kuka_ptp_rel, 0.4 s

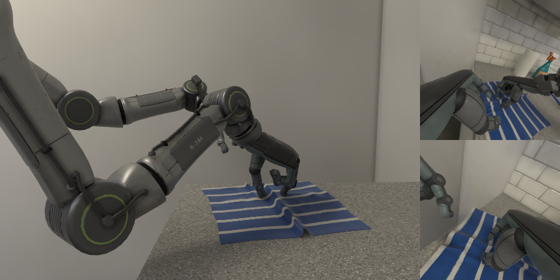R joints 17 3 101 -10 -81 40, 668 -255 20, 11 19 -98, 85 -53 0, 19, tips 18 30 148, 18 82 150, 8 52 88, -12 48 78, -25 47 71. L joints 45 -7 56 56 -76 -8, 675 -134 104, -49 -61 -62, -78 63 0, 30, tips 18 -22 148, 18 -89 149, 7 -52 88, -12 -48 79, -25 -46 71. Torso joints 896. Camera 68 -789 309, 61 77 -20, 78 -63 -5

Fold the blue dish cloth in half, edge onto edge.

R: GRIP(5.9)
R: SET_thumb({thumb_x -0.4, thumb_y 3.7, thumb_z 0.0})
R: SET_index({index_x 1.1, index_y -7.2, index_z 0.1})
L: GRIP(30.6)
